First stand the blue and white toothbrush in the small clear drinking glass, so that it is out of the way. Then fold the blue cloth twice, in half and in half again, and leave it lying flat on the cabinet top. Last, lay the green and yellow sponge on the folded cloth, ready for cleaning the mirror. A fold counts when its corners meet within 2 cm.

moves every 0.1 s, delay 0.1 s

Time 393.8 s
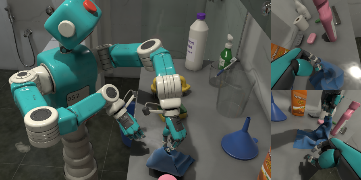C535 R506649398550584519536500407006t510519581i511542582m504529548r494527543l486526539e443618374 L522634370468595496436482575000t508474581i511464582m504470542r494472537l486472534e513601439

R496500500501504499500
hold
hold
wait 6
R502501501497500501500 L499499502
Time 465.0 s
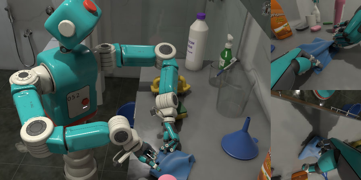C535 R517654369577541451501577564034t510501582i510561582m504529549r493527543l485526539e439626372 L523662393451571449428500570000t506461579i513479577m504467546r493472537l486472534e527622474

R492500496
R492500496
R492501496e496498498
R495500498
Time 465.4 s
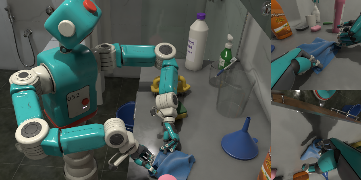C535 R514655367577541451501576564034t510501582i510561582m504529549r493527543l485526539e437626371 L523662393451571449428500570000t506461579i513479577m504467546r493472537l486472534e527622474

hold
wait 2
R497496500
R497493501
R496490504
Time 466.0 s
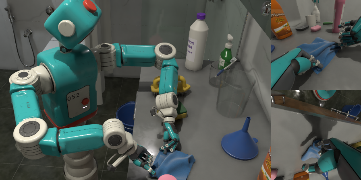C535 R513654367577541451501577564034t510501582i510561583m504529549r493527543l485526539e436625371 L523662393451571449428500570000t506461579i513479577m504467546r493472537l486472534e527621474

R495489507
R493488512
R492488516
R493488517
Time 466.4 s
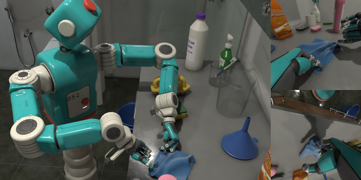C535 R512650370577541451501577564034t510501582i510561583m504529549r493527543l485526539e435623370 L523662393451571449428500570000t506461579i513479577m504467546r493472537l486472534e527621474

R494490515
R496494510
hold
hold
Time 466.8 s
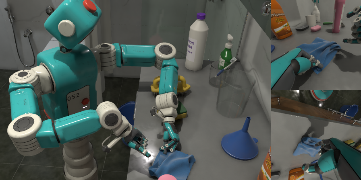C535 R510646375577541450501577564034t510501582i510561583m504529549r493527543l485526539e434621370 L523662393451571449428500570000t506461579i513479577m504467546r493472537l486472534e527621474

hold
R505503493
R510506487
R510509488
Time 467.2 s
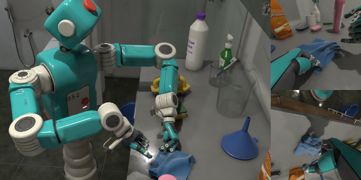C535 R512647373577541451501576564034t510501582i510561583m504529549r493527543l485526539e435621370 L523662393451571449428500570000t506461579i513479577m504467546r493472537l486472534e527621474

R506510492
R502510495
R499510498
R498506500
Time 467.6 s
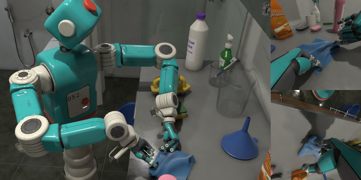C535 R515651370577541451501576564034t510501582i510561583m504529549r493527543l485526539e437624371 L523662393451571449428500570000t506461579i513479577m504467546r493472537l486472534e527621474

hold
R498500501
hold
R498500500
R498501499
R497503498
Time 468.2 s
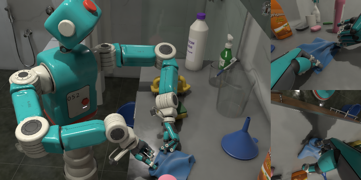C535 R514653370577541451501577564034t510501582i510561583m504529549r493527543l485526539e437625371 L523662393451571449428500570000t506461579i513479577m504467546r493472537l486472534e527621474

R497504499
R496505500
R496505499
R496504498
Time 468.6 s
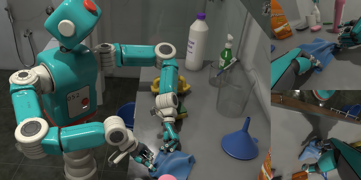C535 R514655369577541451501577564034t510501582i510561583m504529549r493527543l485526539e436626371 L523662393451571449428500570000t506461579i513479577m504467546r493472537l486472534e527621474

R496504498
R496504499
R497503499
Lt505491496
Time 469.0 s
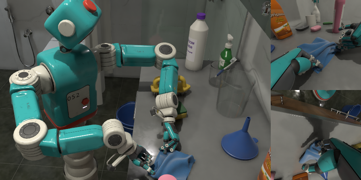C535 R513657369577541451501576564033t510501582i510560583m504529549r493527543l485526539e435627371 L523662393451571449428500570000t506461579i513479577m504467546r493472537l486472534e527622474

Ri500501500
hold
hold
Ri501501500
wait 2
R499493502
R500486502i501502500
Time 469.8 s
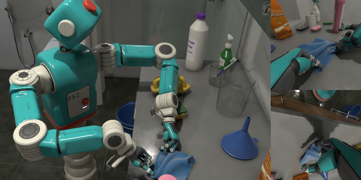C535 R513657368577541451501576564034t510501582i509560583m504529549r493527543l485526539e435627371 L523662393451571449428500570000t506461579i513480577m504467546r493472537l486472534e527621474

R502484502
R504487502i500500501
R509491505i500499500
R513494507
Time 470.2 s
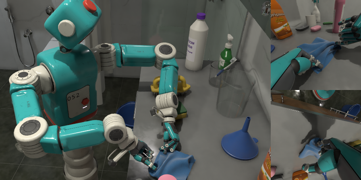C535 R514651369577541451501577564035t510501582i510562583m504529549r493527543l485526539e437624371 L523662393451571449428500570000t506461579i513480577m504467546r493472537l486472534e527621474

R514498508
R512501507
R508505505
R503506503
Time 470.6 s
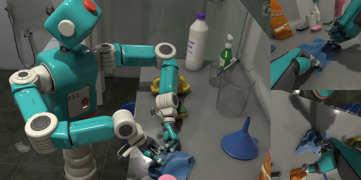C535 R520651372577541451501576564034t510501582i510561583m504529549r493527543l485526539e443623374 L523662393451571449428500570000t506461579i513480577m504467546r493472537l486472534e527621474

R499504502
R498502501
hold
hold
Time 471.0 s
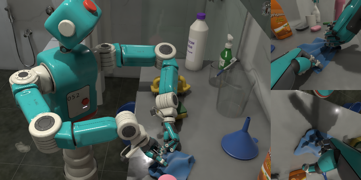C535 R522652372577541451501577564034t510501582i510561583m504529549r493527543l485526539e444624375 L523662393451571449428500570000t506461579i513480577m504467546r493472537l486472534e527621474

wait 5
R497502501
R496504502
R495505502
R495504502
